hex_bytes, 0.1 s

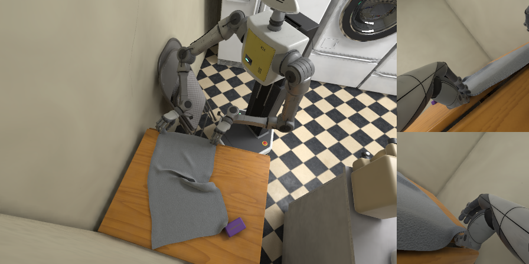R -251 1109 684, -53 70 -48, -52 -71 -47, 36, tips 14 24 134, 25 77 135, 7 77 135, -11 78 131. L 74 1117 601, -39 71 -59, 38 71 60, 0, tips 17 -41 135, 27 -53 135, 9 -53 136, -11 -52 132. Camera 1889, -2 86 52, 100 2 0

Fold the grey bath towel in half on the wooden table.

7FB7C682B800800800A64800800800800800800800800800800800800800800800800800800FFF800800800800800800800800800800800800
